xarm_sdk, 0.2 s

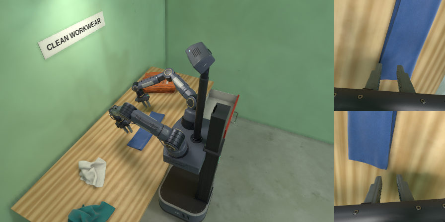R 524 -260 874, -40 -9 -91, 88 23 -41, 28. L 500 90 892, -39 -8 -92, -89 -21 40, 29. Base. Camera -270 1014 2184, 31 -66 -68, -91 -42 -1
right.set_servo_cartesian([523.7, -260.0, 873.8, -155.9, -0.9, 104.3])
right.set_gripper_position(220)
left.set_servo_cartesian([500.1, 90.3, 892.0, 156.4, 0.9, -77.1])
left.set_gripper_position(223)
base.move(0.0, 0.0, 0.0)

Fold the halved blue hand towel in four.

right.set_servo_cartesian([520.2, -261.1, 879.9, -159.0, -2.2, 110.8])
left.set_servo_cartesian([482.1, 64.4, 902.2, 160.0, 1.1, -70.1])
base.move(0.2, 0.0, 0.0)
